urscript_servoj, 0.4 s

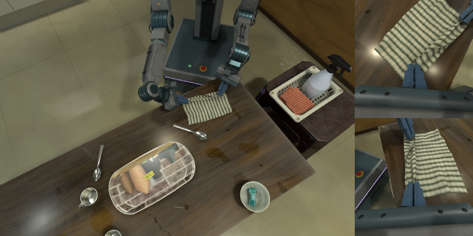R joints 35 -12 51 35 -103 -107, 601 35 520, -36 65 -67, 87 49 0, 2. L joints -2 -4 112 6 -83 -21, 514 186 522, 44 -16 -88, -35 -94 0, 2. Torso joints 514. Camera 1104 171 1418, -41 -15 -90, -28 96 -3
servoj([0.6186, -0.2161, 0.8901, 0.6167, -1.8042, -1.8675]) # right
rq_move(250) # right
servoj([-0.0368, -0.0671, 1.9525, 0.1061, -1.4546, -0.3611]) # left
rq_move(250) # left
set_torso([0.514])

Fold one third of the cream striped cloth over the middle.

servoj([0.5907, -0.2050, 0.9554, 0.6664, -1.8300, -1.8266]) # right
rq_move(255) # right
servoj([-0.0473, -0.0275, 2.0058, 0.2259, -1.4853, -0.4799]) # left
rq_move(248) # left
